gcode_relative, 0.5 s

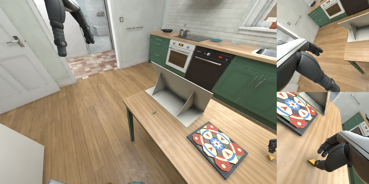R 395 -587 52, 0 1 -100, 85 52 0, 20, tips 15 29 125, 24 64 125, 6 64 125. L 401 236 468, 0 0 -100, -100 0 0, 96, tips 15 12 123, 21 -106 124, 4 -106 125. Base. Camera 154 16 542, 73 14 -67, 19 -98 0

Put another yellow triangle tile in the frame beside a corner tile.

T1 G91 G1 X1.6 Y-6.7 Z-4.5 A-0.1 B0.0 C-0.3 S19.9
